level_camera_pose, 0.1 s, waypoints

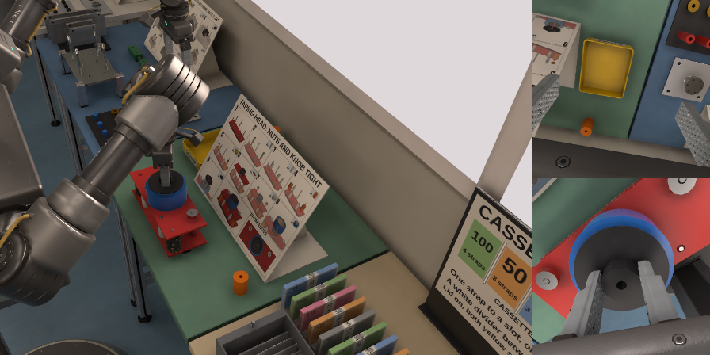R -200 907 1007, 0 100 0, 11 0 -99, 33. L -194 719 1267, 0 100 0, -49 0 87, 110. Camera 1064, 4 66 75, 100 -6 0
R450727502500600500511500401033 L452680567500600500451500587110

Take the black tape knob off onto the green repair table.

R450727501500600500544500410000 L451680567500600500451500587110
